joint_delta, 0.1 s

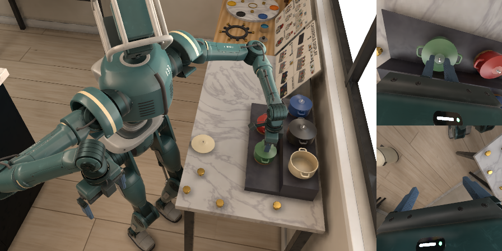R joints 43 93 -10 126 -67 115 -140, 275 -381 379, 0 0 -100, 0 100 0, 110. L joints 73 55 -88 97 79 -80 72, 464 284 110, 0 0 -100, -48 88 0, 24. Torso joints 457. Base. Camera 737 -598 1216, -41 52 -75, 78 63 1

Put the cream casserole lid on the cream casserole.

L508502495504505498501500 B500500500
